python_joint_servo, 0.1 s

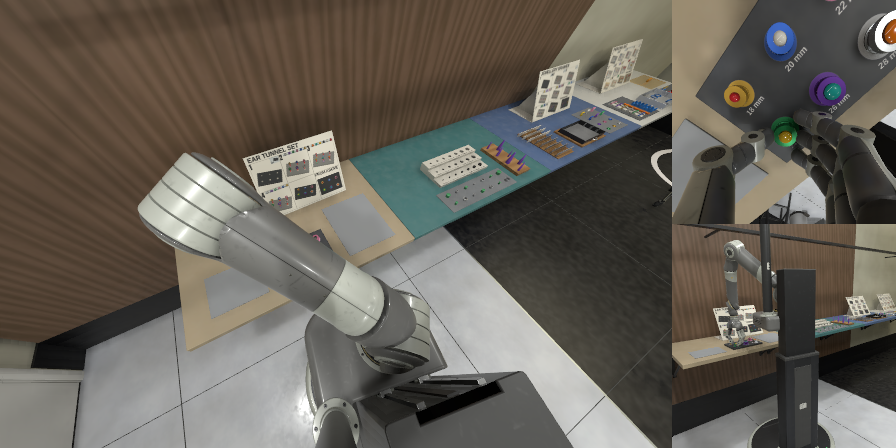R joints -60 43 -31 125 44 31 109, 417 225 43, 0 0 -100, -64 -77 0, 27, tips 0 -25 176, 30 21 178, 0 26 179, -30 22 177. Torso joints 863. Base. Camera 9 137 871, 55 -16 -82, -28 -96 0
arm.servo_j([-1.053, 0.744, -0.548, 2.180, 0.770, 0.541, 1.901])
arm.gripper.move(0.027)
arm.move_thumb(0.000, -0.025, 0.176)
arm.move_index(0.030, 0.021, 0.178)
arm.move_middle(0.000, 0.026, 0.179)
arm.move_ring(-0.030, 0.022, 0.177)
torso.move(0.863)
base.move(0.000, 0.000, 0.000)

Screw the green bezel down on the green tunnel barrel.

arm.servo_j([-1.124, 0.778, -0.633, 2.182, 0.860, 0.593, 2.159])
arm.gripper.move(0.025)
arm.move_index(0.030, 0.021, 0.177)
arm.move_ring(-0.030, 0.022, 0.178)
